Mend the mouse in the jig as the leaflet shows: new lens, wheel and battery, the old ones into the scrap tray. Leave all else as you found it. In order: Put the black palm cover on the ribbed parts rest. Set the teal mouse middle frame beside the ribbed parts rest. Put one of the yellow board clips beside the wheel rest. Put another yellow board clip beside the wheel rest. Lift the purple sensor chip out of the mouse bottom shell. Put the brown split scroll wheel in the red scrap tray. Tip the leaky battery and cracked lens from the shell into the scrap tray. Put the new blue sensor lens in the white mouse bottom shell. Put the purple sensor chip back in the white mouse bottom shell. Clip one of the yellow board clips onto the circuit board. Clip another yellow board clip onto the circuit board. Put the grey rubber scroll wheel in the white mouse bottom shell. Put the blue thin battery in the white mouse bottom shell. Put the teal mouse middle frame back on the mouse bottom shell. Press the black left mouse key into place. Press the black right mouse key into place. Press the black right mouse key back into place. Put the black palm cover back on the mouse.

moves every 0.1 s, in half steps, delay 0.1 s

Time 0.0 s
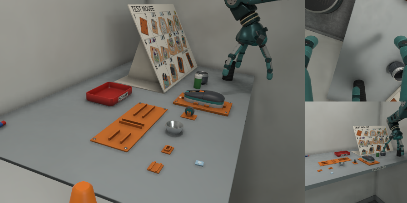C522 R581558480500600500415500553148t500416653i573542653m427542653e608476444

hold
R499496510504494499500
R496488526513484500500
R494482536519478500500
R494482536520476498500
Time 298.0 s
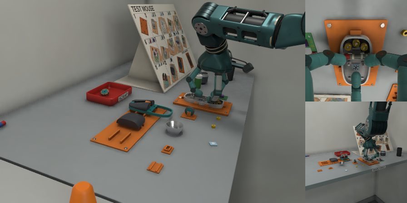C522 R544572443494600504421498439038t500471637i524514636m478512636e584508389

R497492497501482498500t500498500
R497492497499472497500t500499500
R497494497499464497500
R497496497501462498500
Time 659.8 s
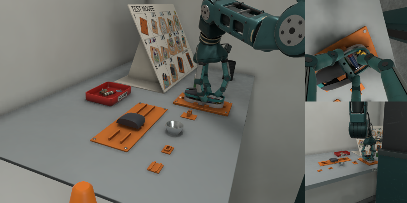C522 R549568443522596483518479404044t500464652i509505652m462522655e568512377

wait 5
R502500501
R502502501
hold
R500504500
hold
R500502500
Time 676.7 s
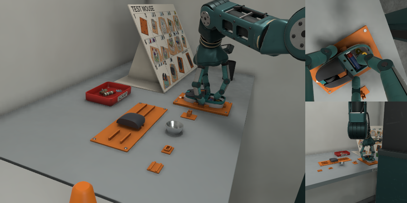C522 R548569443522597493514490401055t500451653i509505653m459524652e571512372

hold
hold
hold
hold
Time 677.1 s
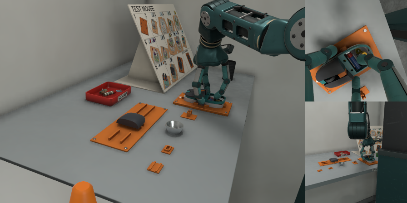C522 R548569443522597493514490401055t500451653i509505653m459524652e571512372

hold
hold
hold
hold
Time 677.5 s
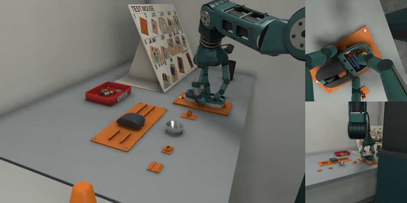C522 R548569443522597493514490401055t500451653i509505653m459524652e571512372

hold
hold
hold
hold
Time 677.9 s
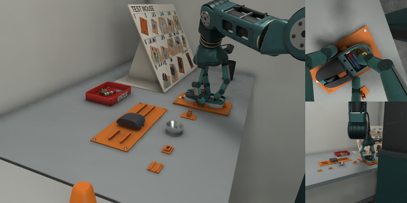C522 R548569443522597493514490401055t500451653i509505653m459524652e571512372

hold
hold
hold
hold
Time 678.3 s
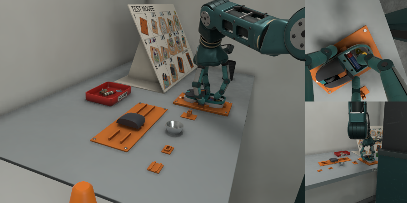C522 R548569443522597493514490401055t500451653i509505653m459524652e571512372

hold
hold
hold
hold
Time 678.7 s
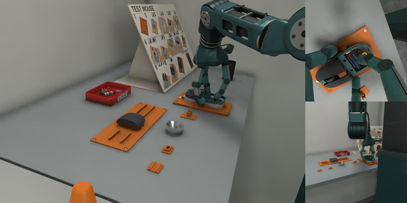C522 R548569443522597493514490401055t500451653i509505653m459524652e571512372

hold
hold
hold
hold
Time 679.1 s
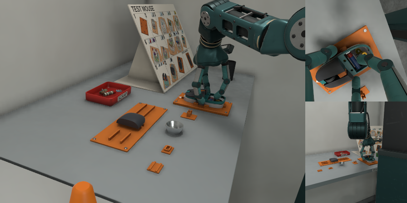C522 R548569443522597493514490401055t500451653i509505653m459524652e571512372

Rt500508500i493496496m510494500
Rm511494500
Ri491495494
R500500500i488493492m507496500
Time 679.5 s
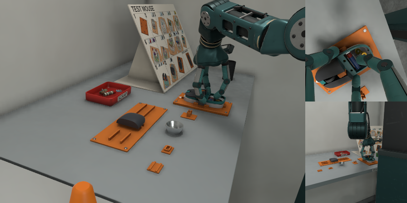C522 R548569443522597493514490401045t500457653i508504652m465520653e571512372

Rt500504499i486492491m511494499
Rt500506498i486492490m512493498
Rt500508498m513492497
Rt500509498m515491496
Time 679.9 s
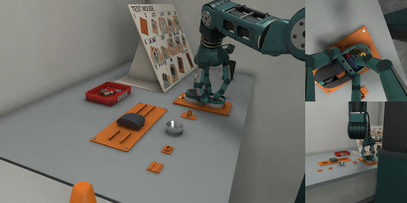C522 R549569442522597493514490401042t500458653i506504651m466519653e571512372

Rt500509498i486492490
Rt500510498
hold
hold
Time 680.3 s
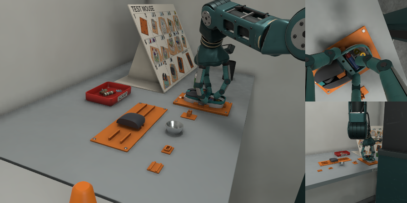C522 R549569442522597493514490401041t500459652i506503651m466519653e571512372

R497502501
R498502499
hold
R499500497
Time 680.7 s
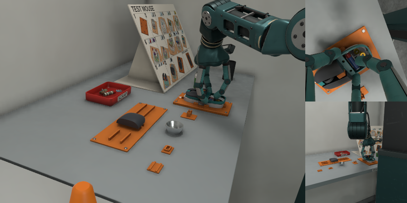C522 R549569442522597493514490401041t500459652i506503651m466519653e571512371

Rt500501501i505503504m505497498
R501498498m507496497
R501496498t500503501m509495497
Rt500507499m511494496
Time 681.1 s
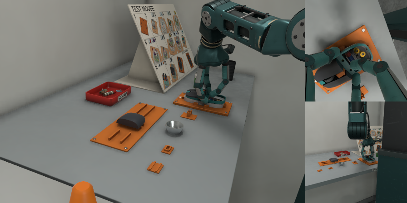C522 R549569442522597493514490401038t500456653i499499646m468519653e571513371

R498496499t500510497m512493496
Rt500513495m512493496
hold
hold
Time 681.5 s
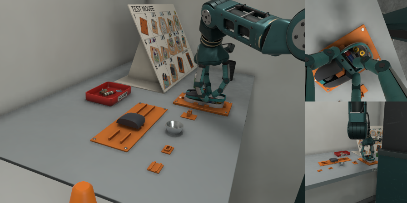C522 R548568442522597493514490401037t500456653i502501648m469518652e571513371

Rt500505500m502499501
Rt500507501
Rt500509501m504497501
Rt500510501m508495500
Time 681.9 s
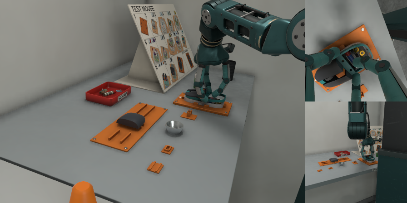C522 R548568442522597493514490401039t500458653i502501648m466519653e571513371

Rt500509499m513493498
Rt500508498m515491496
hold
hold
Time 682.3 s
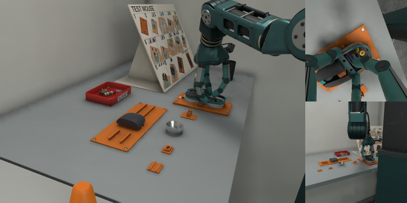C522 R548568442522597493514490401038t500460654i502501648m466520655e571513371

hold
R500498500499500502500
R500498500497500501500
R500498500497500501500
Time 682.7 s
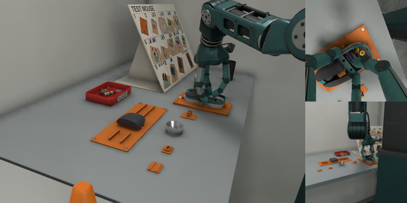C522 R548568442521597493514490401037t500459654i502501648m467519654e571513371

R499500502497500503500
R499500504495500503500
R499500502495502503500
R499500502494502504500
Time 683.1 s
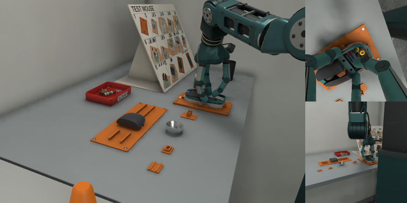C522 R548568442520598490514487402037t500459654i502501648m467519654e571512372

R501500503494500504500
R499500502495500503500
hold
R500500500497502501500
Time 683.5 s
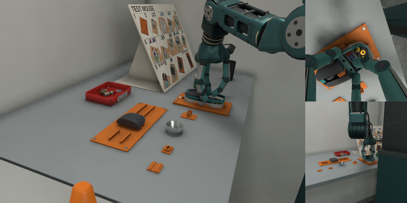C522 R548568442517598486514484402037t500459654i502501648m467519654e570512374

hold
hold
hold
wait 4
R498500499502500501500
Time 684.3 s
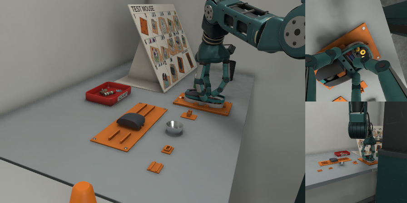C522 R548568442516597485513483402037t500459654i502501648m467519654e570512374

R498500499501500503500
R500500500501500503500
R500500500501502503500
R500500500502502501500
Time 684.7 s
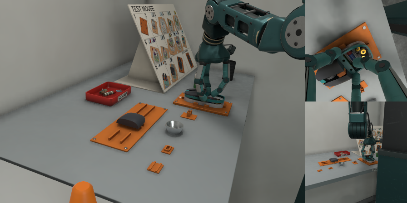C522 R548568442515598486513484402037t500459654i502501648m467519654e570512374

R500500500502500501500
hold
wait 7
R500502500
R500504500501500503500
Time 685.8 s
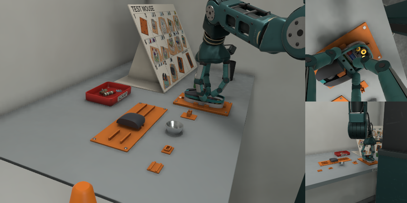C522 R548568442514598487513485402037t500459654i502501648m467519654e570512373

hold
R500502500
hold
hold
